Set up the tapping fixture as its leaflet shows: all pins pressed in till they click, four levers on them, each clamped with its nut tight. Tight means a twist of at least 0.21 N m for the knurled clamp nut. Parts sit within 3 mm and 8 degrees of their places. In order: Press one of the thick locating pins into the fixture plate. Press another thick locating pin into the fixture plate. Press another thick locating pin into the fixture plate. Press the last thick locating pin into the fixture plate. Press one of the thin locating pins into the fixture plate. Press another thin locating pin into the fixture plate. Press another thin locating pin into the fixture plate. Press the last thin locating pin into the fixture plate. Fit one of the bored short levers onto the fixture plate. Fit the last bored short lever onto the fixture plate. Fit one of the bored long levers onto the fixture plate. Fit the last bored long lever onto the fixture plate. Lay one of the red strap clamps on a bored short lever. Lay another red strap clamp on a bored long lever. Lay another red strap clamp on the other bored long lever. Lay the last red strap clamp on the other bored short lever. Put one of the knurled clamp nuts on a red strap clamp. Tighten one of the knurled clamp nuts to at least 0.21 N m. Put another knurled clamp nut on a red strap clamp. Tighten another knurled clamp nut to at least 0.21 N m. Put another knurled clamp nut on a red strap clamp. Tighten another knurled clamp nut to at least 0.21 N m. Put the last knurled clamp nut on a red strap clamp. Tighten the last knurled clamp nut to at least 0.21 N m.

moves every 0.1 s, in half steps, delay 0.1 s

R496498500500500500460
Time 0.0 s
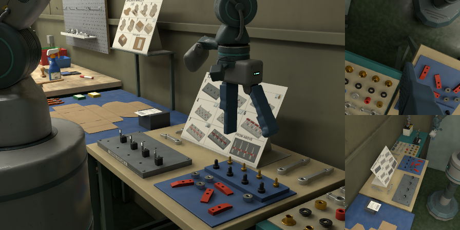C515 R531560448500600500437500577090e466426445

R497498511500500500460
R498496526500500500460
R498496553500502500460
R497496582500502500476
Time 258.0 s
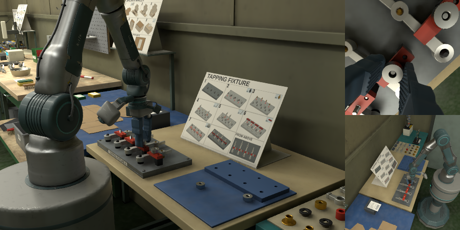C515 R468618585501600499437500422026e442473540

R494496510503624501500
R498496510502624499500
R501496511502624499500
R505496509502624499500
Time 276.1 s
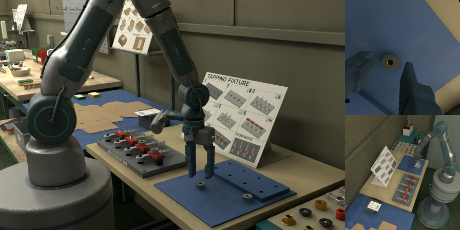C515 R514623527500600500411500546040e469475514

hold
hold
hold
hold
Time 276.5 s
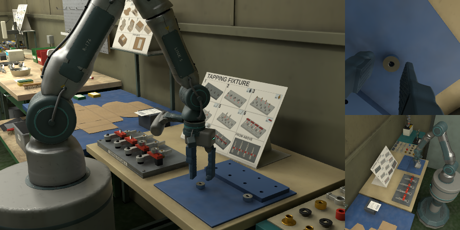C515 R515623527500600500410500544040e469476514

R496498502
R497498504
hold
hold
hold
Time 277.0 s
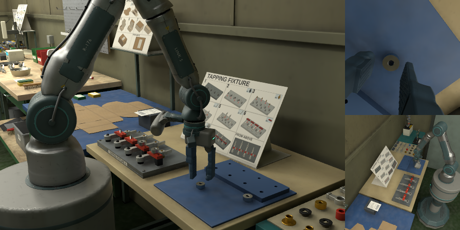C515 R515623528500600500410500544040e469476514

R499512498
R501526497
R503534496
R503532496
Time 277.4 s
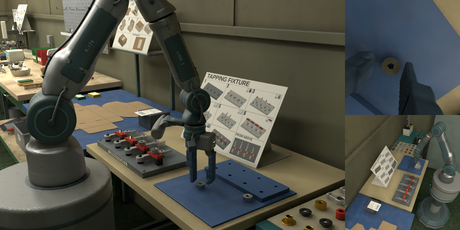C515 R515627527500600500410500544040e472478514

R501522497
R499510498
hold
R497500499
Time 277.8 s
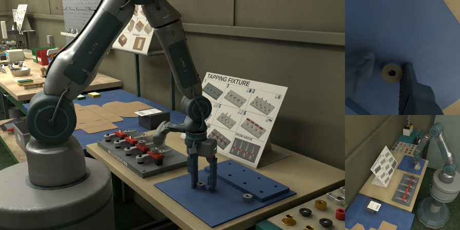C515 R516631527500600500410500544040e476481515

hold
R497500499500500500460
hold
hold
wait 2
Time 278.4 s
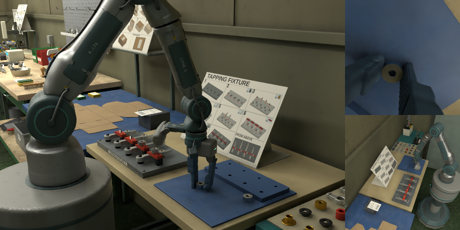C515 R516631527500600500410500544027e476481515

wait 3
R497486499
R496470502
R488456513499486498500
R476452528500468500500
